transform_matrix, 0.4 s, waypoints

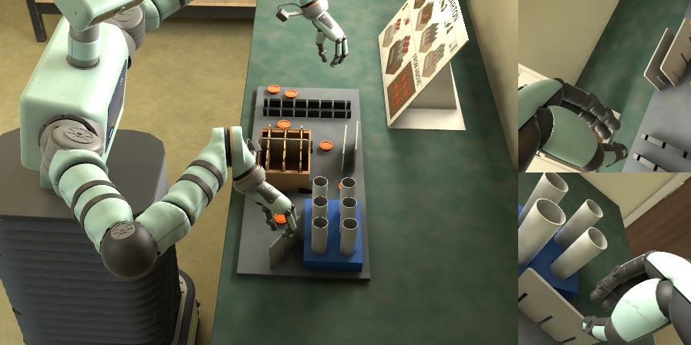R 504 -279 106, 6 -4 -100, 85 -52 7, 16, tips 13 25 104, 20 53 105, 5 54 105. L 600 216 173, 0 0 -100, -88 47 0, 13, tips 12 -26 105, 20 -51 105, 6 -52 106. Base. Camera 544 -1227 1146, -6 73 -68, 100 7 -2
right matrix: 0.524 0.850 0.063 0.504 0.852 -0.522 -0.038 -0.279 0.001 0.074 -0.997 0.106; gripper: 0.016; thumb: 0.013 0.025 0.104; index: 0.020 0.053 0.105; middle: 0.005 0.054 0.105
left matrix: -0.475 -0.880 0.000 0.600 -0.880 0.475 -0.003 0.216 0.003 -0.001 -1.000 0.173; gripper: 0.013; thumb: 0.012 -0.026 0.105; index: 0.020 -0.051 0.105; middle: 0.006 -0.052 0.106
base: 0.000 0.000 0.000

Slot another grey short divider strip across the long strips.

right matrix: 0.531 0.845 0.062 0.503 0.847 -0.530 -0.039 -0.279 0.000 0.073 -0.997 0.076; index: 0.020 0.054 0.105; middle: 0.006 0.053 0.105
left matrix: -0.475 -0.880 -0.001 0.600 -0.880 0.475 -0.003 0.216 0.003 -0.001 -1.000 0.173; index: 0.020 -0.052 0.105
